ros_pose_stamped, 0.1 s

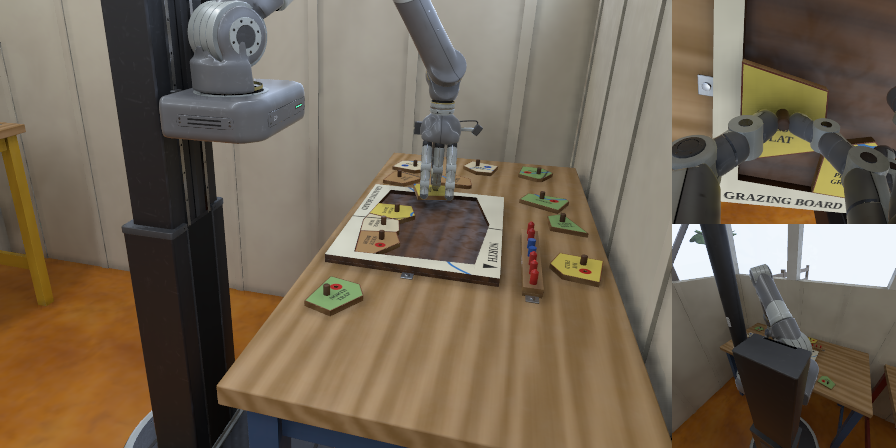R 439 369 70, 0 -3 -100, 14 -99 3, 7, tips 0 -17 175, 30 95 176, 0 13 178, -30 98 175. Base. Camera 578 -990 517, -27 88 -39, 96 29 1
pose: {position: {x: 0.4388, y: 0.3690, z: 0.0701}, orientation: {x: 0.997, y: 0.071, z: -0.001, w: 0.016}}
gripper: {position: 0.0069}
thumb: {thumb_x: 0.0000, thumb_y: -0.0171, thumb_z: 0.1751}
index: {index_x: 0.0303, index_y: 0.0949, index_z: 0.1761}
middle: {middle_x: 0.0000, middle_y: 0.0131, middle_z: 0.1776}
ring: {ring_x: -0.0303, ring_y: 0.0985, ring_z: 0.1751}
base: {forward: 0.0000, left: 0.0000, turn_left: 0.000}

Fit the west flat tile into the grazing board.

pose: {position: {x: 0.4402, y: 0.3718, z: 0.0609}, orientation: {x: 0.998, y: 0.067, z: 0.002, w: 0.011}}
gripper: {position: 0.0000}
thumb: {thumb_x: 0.0000, thumb_y: -0.0072, thumb_z: 0.1709}
index: {index_x: 0.0303, index_y: 0.0948, index_z: 0.1761}
middle: {middle_x: 0.0000, middle_y: -0.0036, middle_z: 0.1706}
ring: {ring_x: -0.0303, ring_y: 0.0982, ring_z: 0.1753}
